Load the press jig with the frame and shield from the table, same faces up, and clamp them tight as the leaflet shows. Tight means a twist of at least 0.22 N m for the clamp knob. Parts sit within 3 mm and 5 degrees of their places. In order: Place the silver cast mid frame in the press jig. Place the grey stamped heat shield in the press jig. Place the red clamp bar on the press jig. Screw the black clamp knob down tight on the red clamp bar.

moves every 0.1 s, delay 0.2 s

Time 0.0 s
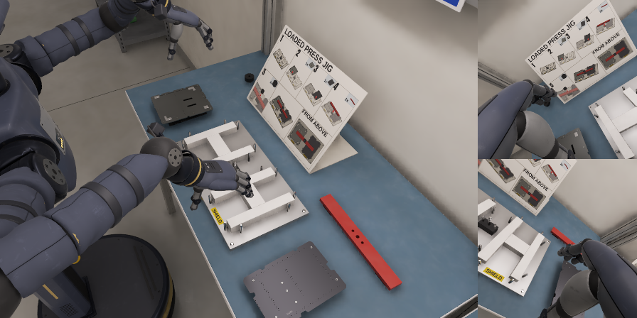C548 R487665370500600500589500545096t515488623i521606624m504606625r487607622l472604602e424602291 L465639475500600500411500454096t515512623i521394624m504394625r487393622l472396602e404636518

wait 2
R500500499500501500500
R500501497501502500500e499508495
R499502495502503501500e499516491
R499503493503503502500e499519490
R499505493503504502500e500523489
R498506496503504502500e502527490
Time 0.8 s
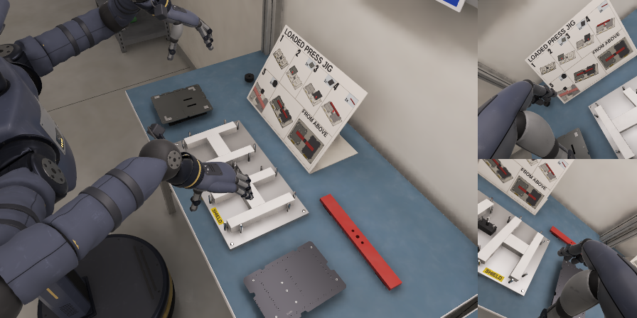C548 R487666369500600502590500543096t515488623i521606624m504606625r487607622l472604602e423606289 L465639475500600500411500454096t515512623i521394624m504394625r487393622l472396602e404636518

R498507499504504502500e505531492
R498507502503503502500e509534493
R497507506503502502500e512534496
R497507510503501502500e515534499
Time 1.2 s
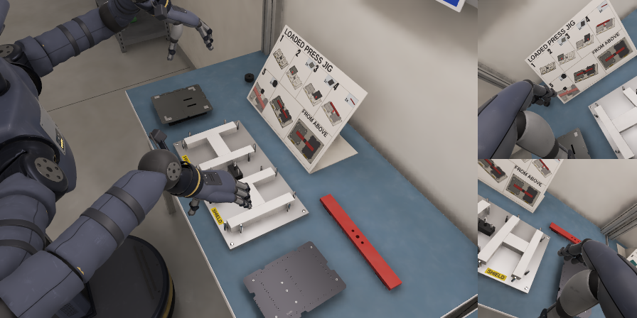C548 R487668367497600508593500537096t515488623i521606624m504606625r487607622l472604602e424618284 L465639475500600500411500454096t515512623i521394624m504394625r487393622l472396602e404636518

R497506514502500502500e520532504
R496505518500499502500e524528507
R496503519499498501500e526523511
R497500520499497499500e525519513
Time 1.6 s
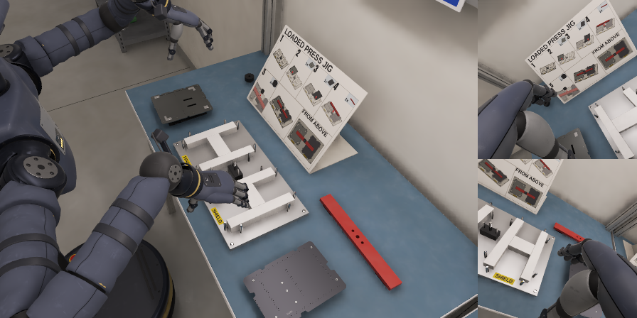C548 R485671371494599512593501536096t515488623i521606624m504606625r487607622l472604602e430632284 L465639475500600500411500454096t515512623i521394624m504394625r487393622l472396602e404636518

R496498520498496498500
R496497518497497498500
R497496517497497498500
R498496514497497497500e518501513
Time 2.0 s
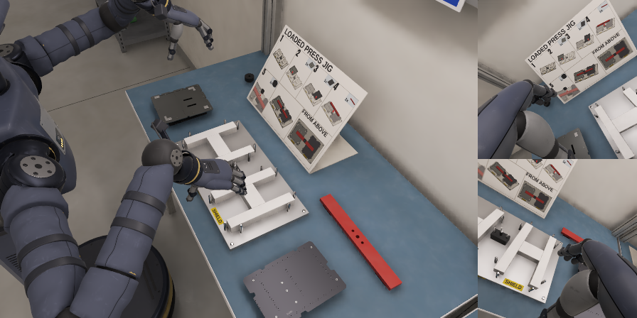C548 R484672380494599510592502540096t515488623i521606624m504606625r487607622l472604602e442642289 L465639475500600500411500454096t515512623i521394624m504394625r487393622l472396602e404636518

R498496511497498497500e510484507 Le499500500
R498495508498499498500e508488505
R499497505499499499500e507496505
R500499502
